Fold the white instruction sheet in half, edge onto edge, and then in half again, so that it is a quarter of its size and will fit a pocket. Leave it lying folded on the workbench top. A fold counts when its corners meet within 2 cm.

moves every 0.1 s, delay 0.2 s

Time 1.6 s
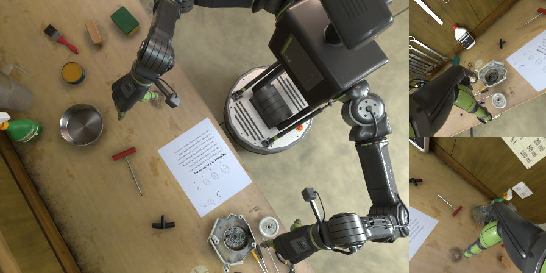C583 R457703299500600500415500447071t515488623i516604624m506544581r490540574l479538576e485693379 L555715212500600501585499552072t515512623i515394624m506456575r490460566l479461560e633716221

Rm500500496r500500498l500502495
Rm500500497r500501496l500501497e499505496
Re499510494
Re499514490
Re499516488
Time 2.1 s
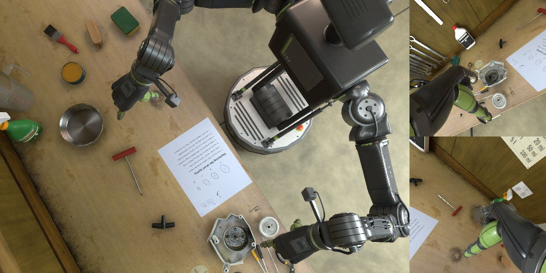C583 R457703299500600500415500447072t515488623i515606624m506544575r490541567l478539560e485695377 L555715212500600501585499552072t515512623i515394624m506456575r490460566l479461560e633716221

R501500503t500504501i500496501e499515491 L499499502500501500500
R508506512496495502500t500512501i500489501e494519513 L491505510500507500500
R518515522492490504500t500512501i500487501 L482511519500515500500
R523521531490487506500t500513500i500487500 L474514527500522500500
R527524535488485507500t500512500i500487500 L469517530501525500500
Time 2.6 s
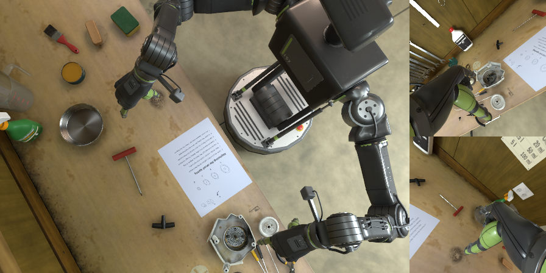C583 R460706303497600494419494441056t515498624i515594625m506544575r490541567l478539560e482706382 L551718216500600501591499542072t515512623i515394624m506456575r490460566l479461560e631718220

R529525536487484507500t500513500i500487500 L468519530501526500500
R530526536488484506500t500513500i500487500 L469520529501526501500
R530526536488484506500t500511500i500488500 L469520529501526501500
R530526535488483506500t500509500i500490500 L469519530501526500500
R529525535488484506500t500509500i500496500 L469518529501525500500
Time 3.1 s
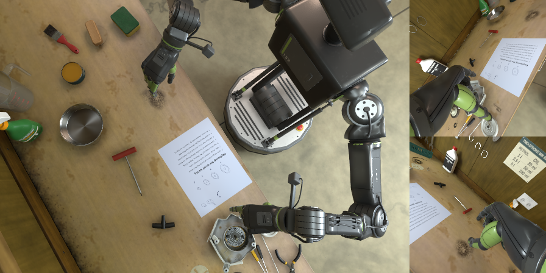C583 R475720321488595470441469425027t515517624i515574625m506544575r490541567l478539560e486726416 L534729232501600502600499494072t515512623i515394624m506456575r490460566l479461560e618725220

R527524534488485506500t500500499i500498500 L471518528501524500500
R525522529490486505500t500499500 L474516525501522501500
R523519524491487505500t500506499i500493499m500500499r500500499l501500499 L478513521501519501500
R521517522492488504500t502524494i503478493m500500497r500500497l501500497 L480513518500517500500
R511512520492494504500t500503500i499500500m500499500r500499500l501500500e540418519 L484511515500514500500
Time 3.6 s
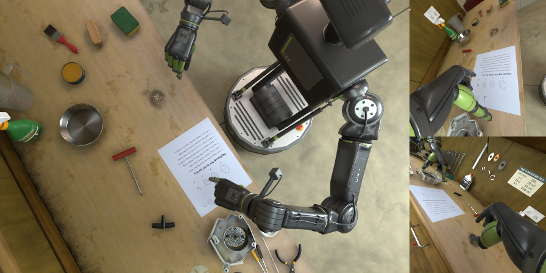C583 R488733337488585449467448421018t515523624i516568625m506544574r490541566l479539560e512718454 L519738246502600504588500453072t515512623i515394624m506456575r490460566l479461560e600731223

R508509515494496503500t501508498i501493498m500500499r500500499l500500499e526416498 L488508512500511501500
R515509509496492501500t499489503i498512503m500500502r500500501l500500501e512441488 L491506509501508501500
R514508508496492501500e507472493 L491506508501508500500
R511508510497494502500t499492502e506489498 L491505509500508500500
R509508511497495502500 L491504510500508500500
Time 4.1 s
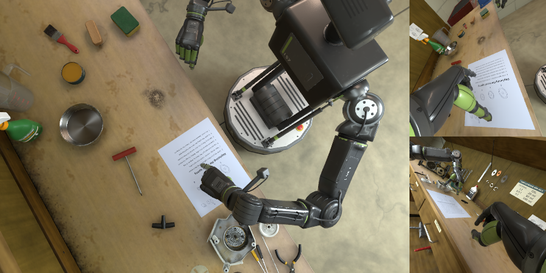C583 R495738344491579439480438424010t515529624i516565625m506543574r490540566l479539559e525685456 L512743253503600504576501435072t515512623i515394624m506456575r490460566l479461560e591733227

R510509512496494502500 L490506511500509500500
R514513518494492504500 L484513515500514500500
R517516520492491504500 L480519518500517500500
R512510513495494502500 L485523514500512500500
L494524506500506501500
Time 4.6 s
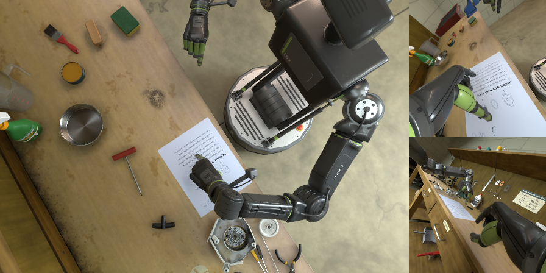C583 R501744351494573431492431428015t515525625i515568625m506544575r490540566l479539559e527682456 L505748259504600504562501421072t515512623i515394624m506456575r490460566l479461560e583734230

R502499500 L500522501
L502517499
L502512499
L501508500
hold
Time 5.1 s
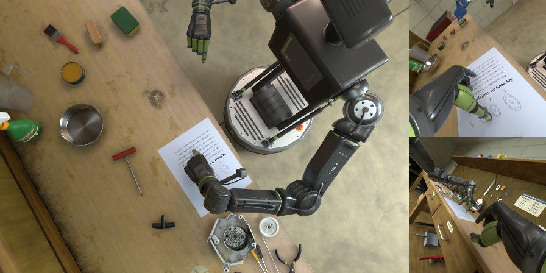C583 R503745353496571429495429429015t515525625i515568625m506544575r490540566l479539559e527682456 L502760262504600504555501416072t515512623i515394624m506456575r490460566l479461560e580739234

hold
hold
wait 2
R502498500 L502498499
L503498499
R502498499
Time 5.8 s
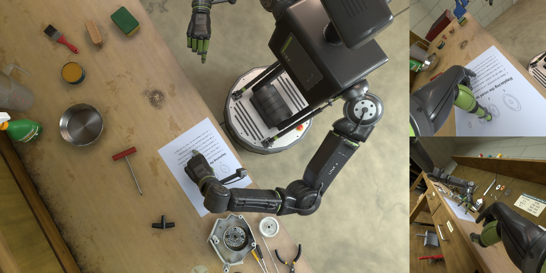C583 R503745353496571429495429429015t515525625i515568625m506544575r490540566l479539559e527682456 L502761262503600504555501416072t515512623i515394624m506456575r490460566l479461560e580740234

hold
hold
L501499501500499500500e501497498
L500499505501493500500
L498498509501487500500
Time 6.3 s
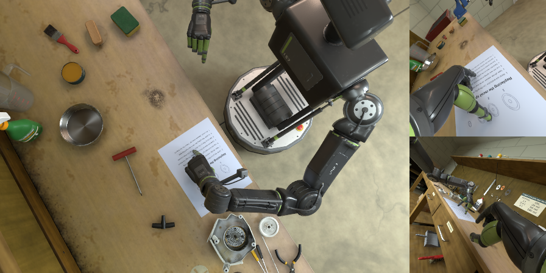C583 R503745353496571429495429429015t515525625i515568625m506544575r490540566l479539559e527682456 L502761262504600504555501417072t515512623i515394624m506456575r490460566l479461560e580740234

R502499500 L497499512501482500500
L497499513501480500500
L497500514502479500500
L496499515502478500500
L496499515501478500500
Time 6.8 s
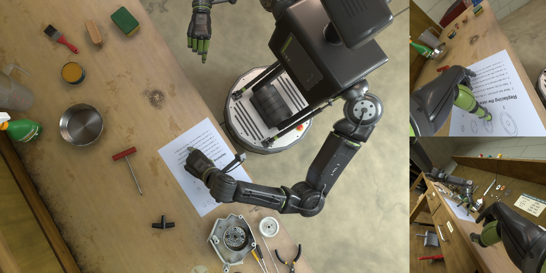C583 R503745353496571429495429429015t515525625i515568625m506544575r490540566l479539559e527682456 L500761269503600507579502439072t515512623i515394624m506456575r490460566l479461560e584742233

L497499515501479501500
L497500515502479501500
L496499514502478500500
L496499514501478500500
L497499515501478500500
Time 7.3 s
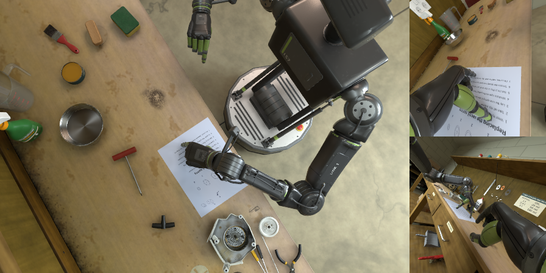C583 R503745353496571429495429429015t515525625i515568625m506544575r490540566l479539559e527682456 L497761277499600510597503477072t515512623i515394624m506456575r490460566l479461560e583745234

L497499515502479500500
L496499514501479500500
L497500514501478500500
L497499515501478500500
L497499515501479500500
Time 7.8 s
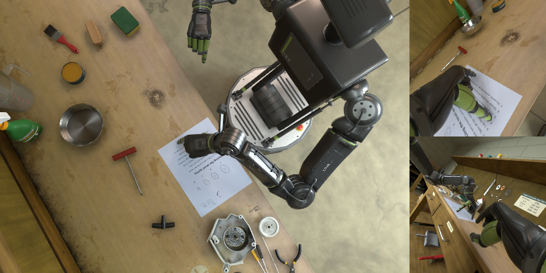C583 R503745353496571429495429429015t515525625i515568625m506544575r490540566l479539559e527682456 L495761285495599511598503518072t515512623i515394624m506456575r490460566l479461560e576746240

L496499514501479500500
L497499513501481500500
L498499511501484500500e484497514
L499499506501491500500
L500499501500497500500
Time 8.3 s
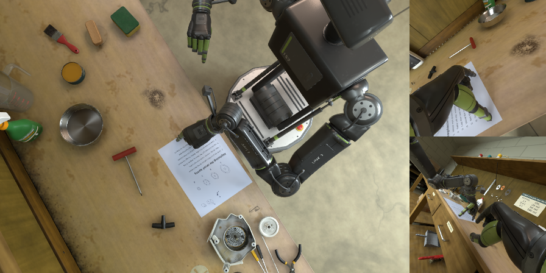C583 R503745353496571429495429429015t515525625i515568625m506544575r490540566l479539559e527682456 L492761292491599511585502552072t515512623i515394624m506456575r490460566l479461560e566747249

L501499499
hold
L502498500
L502493498500502500500
L503488494500506500500
L505489487499515500500
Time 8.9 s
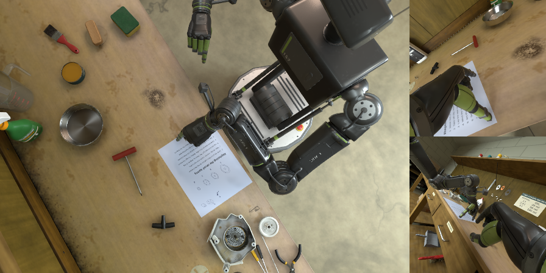C583 R503745353496571429495429429015t515525625i515568625m506544575r490540566l479539559e527682456 L492761293491599511584501554072t515512623i515394624m506456575r490460566l479461560e565746249

L507493482499525500500
L508496479499531500500
L508498478498533500500
L507499477498534500500
L507498478499534501500
